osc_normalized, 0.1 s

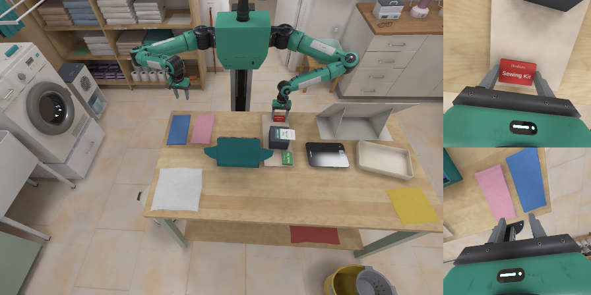R 483 -332 1142, 0 0 -100, -14 -99 0, 50. L 412 254 911, 21 -1 -98, -4 -100 0, 74. Base. Camera 1433 0 1988, -58 -8 -81, -7 100 -5

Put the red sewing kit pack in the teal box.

[0.000, 0.000, 0.000, 0.000, 0.000, 0.000, 0.09, 0.000, -0.009, 0.087, 0.000, 0.000, 0.000, -0.25, 0.000, 0.000, 0.000]
